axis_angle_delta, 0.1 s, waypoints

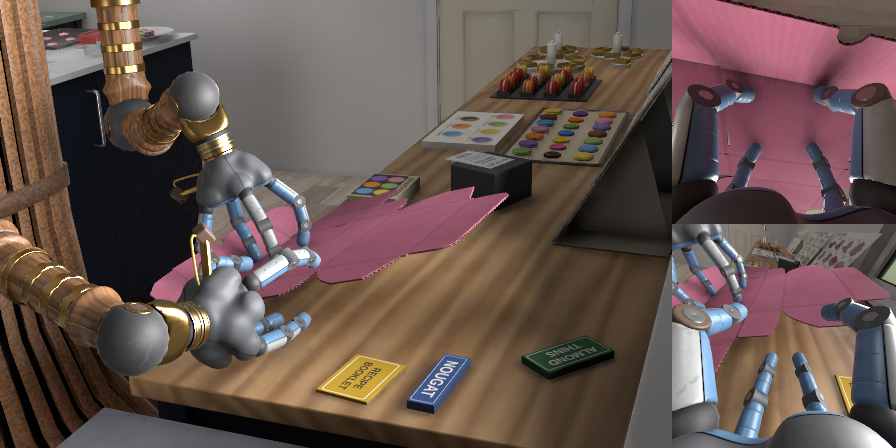R 657 -263 861, 17 96 -24, 80 -28 -53, 94, tips 0 -80 179, 80 0 179, -1 34 190, -32 3 190. L 512 -31 828, 38 -1 -92, -66 70 -28, 116, tips 0 68 179, 67 1 179, 0 -68 179, -68 0 179. Base. Camera 1228 -1335 1411, -38 86 -34, 92 39 -5

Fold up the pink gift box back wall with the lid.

right position: 0.3 1.8 0.0; gripper: 9.4; thumb: 0.0 0.0 0.1; index: 0.0 0.0 0.0; middle: 0.0 0.0 0.1; ring: 0.0 0.0 -0.1
left position: 0.1 0.0 -0.3; rotation: 0.57 0.78 0.28 0.6; gripper: 11.7; index: 0.1 -0.3 0.0; middle: 0.0 -0.1 0.0; ring: 0.0 0.0 0.0
base: 0.0 0.0 0.0
